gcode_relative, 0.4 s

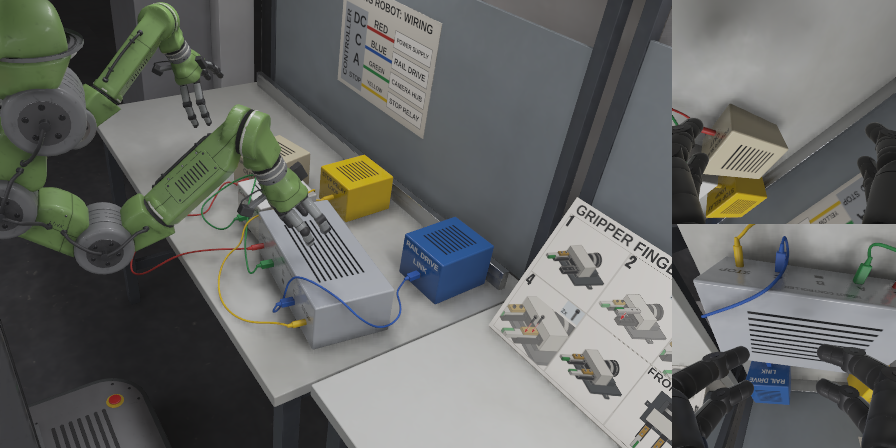R 492 -282 1002, 46 -9 -88, 1 100 -9, 60, tips 18 -38 139, 18 38 139, -18 38 139, -18 -38 138. L 532 309 1016, 47 9 -88, 53 76 37, 126, tips 18 83 141, 18 -83 141, -18 -83 141, -18 83 141. Base. Camera -34 -1147 1726, 46 68 -57, 85 -52 7

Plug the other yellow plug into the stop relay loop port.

T1 G91 G1 X0.0 Y0.0 Z0.0 A0.0 B0.0 C0.0 S60.4
T2 G91 G1 X-6.4 Y34.9 Z1.8 A-0.8 B-0.4 C6.8 S126.1
